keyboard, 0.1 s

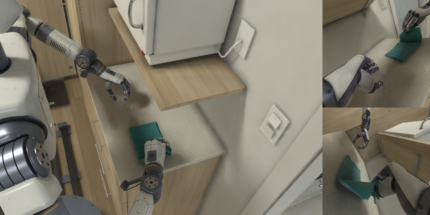R 59 869 604, 36 65 67, -27 -62 74, 1, tips 15 32 125, 20 49 125, 4 47 126, -13 47 122, -27 49 109. L -116 881 872, 25 93 -26, -96 28 7, 36, tips 15 -21 125, 21 -72 126, 4 -72 125, -12 -73 122, -28 -74 109. Base. Camera 1778, 6 73 68, 100 -8 0

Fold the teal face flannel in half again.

R> a3 r3 w5 k1 x1
